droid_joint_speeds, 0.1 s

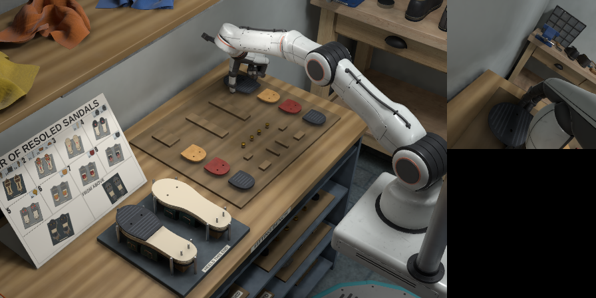R joints 12 65 46 -61 75 77, 819 -288 852, 8 1 -100, -3 -100 -1, 88, tips 22 14 176, 33 123 178, 9 124 177, -14 57 88, -30 57 79. Torso joints 516. Base. Camera -233 1222 2130, 45 -60 -66, -79 -61 2

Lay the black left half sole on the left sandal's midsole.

[-0.03, -0.18, 0.15, -0.01, 0.05, -0.01, 0.46, 0.000, 0.000, 0.000, 0.000, 0.000, 0.000, 0.010, -0.008, 0.007, 0.000, 0.005, -0.013, -0.001, 0.007, -0.018, 0.000, 0.000, 0.000, 0.00]
